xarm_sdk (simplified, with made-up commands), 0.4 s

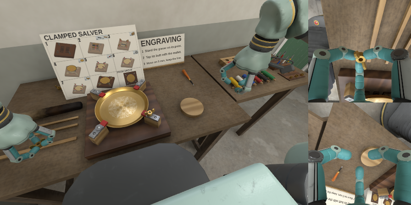R 351 -420 964, 0 0 -100, -6 100 0, 36, tips 0 -26 132, 23 13 133, -22 13 132. L 367 283 875, 0 0 -100, 81 59 0, 13, tips 0 16 132, 12 -7 132, -12 -7 133. Base. Head -17 49. Camera 99 -24 1283, 63 -20 -75, -30 -95 0
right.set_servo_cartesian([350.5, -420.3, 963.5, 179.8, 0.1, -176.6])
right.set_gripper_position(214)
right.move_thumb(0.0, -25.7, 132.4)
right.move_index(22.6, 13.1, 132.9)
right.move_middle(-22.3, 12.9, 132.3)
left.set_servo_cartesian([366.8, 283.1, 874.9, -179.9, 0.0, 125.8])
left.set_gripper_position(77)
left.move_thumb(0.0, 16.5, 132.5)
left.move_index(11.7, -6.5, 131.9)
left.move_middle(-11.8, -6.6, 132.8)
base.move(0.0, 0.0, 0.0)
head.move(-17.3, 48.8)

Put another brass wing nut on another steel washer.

right.set_servo_cartesian([350.4, -420.1, 963.7, 179.7, 0.1, -176.7])
right.set_gripper_position(216)
right.move_index(22.5, 13.1, 132.9)
right.move_middle(-22.4, 12.9, 132.2)
left.set_servo_cartesian([419.4, 230.2, 911.3, -180.1, 0.5, 133.8])
left.set_gripper_position(1)
left.move_thumb(0.0, 12.1, 130.2)
left.move_index(7.0, -4.3, 129.0)
left.move_middle(-6.5, -1.2, 128.7)
base.move(0.0, -0.1, 0.0)
head.move(-17.2, 48.8)
